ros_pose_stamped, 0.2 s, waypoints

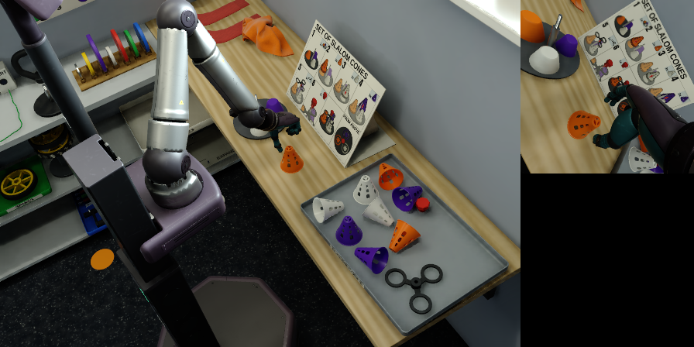R 465 70 115, 5 -15 -99, 95 33 0, 70, tips 15 5 124, 24 89 125, 6 89 125, -10 40 66, -22 39 60. Base. Camera -191 -992 1434, 29 58 -76, 79 -60 -16
pose: {position: {x: 0.4651, y: 0.0704, z: 0.1152}, orientation: {x: 0.578, y: 0.812, z: -0.045, w: 0.064}}
gripper: {position: 0.0697}
thumb: {thumb_x: 0.0151, thumb_y: 0.0045, thumb_z: 0.1241}
index: {index_x: 0.0239, index_y: 0.0890, index_z: 0.1254}
middle: {middle_x: 0.0064, middle_y: 0.0894, middle_z: 0.1254}
ring: {ring_x: -0.0098, ring_y: 0.0402, ring_z: 0.0659}
little: {little_x: -0.0215, little_y: 0.0389, little_z: 0.0595}
base: {forward: 0.0000, left: 0.0000, turn_left: 0.000}

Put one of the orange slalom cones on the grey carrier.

pose: {position: {x: 0.4642, y: 0.0667, z: 0.0979}, orientation: {x: 0.576, y: 0.815, z: -0.042, w: 0.057}}
gripper: {position: 0.0694}
thumb: {thumb_x: 0.0152, thumb_y: 0.0047, thumb_z: 0.1245}
index: {index_x: 0.0239, index_y: 0.0891, index_z: 0.1254}
middle: {middle_x: 0.0066, middle_y: 0.0894, middle_z: 0.1252}
ring: {ring_x: -0.0099, ring_y: 0.0402, ring_z: 0.0657}
little: {little_x: -0.0213, little_y: 0.0389, little_z: 0.0596}
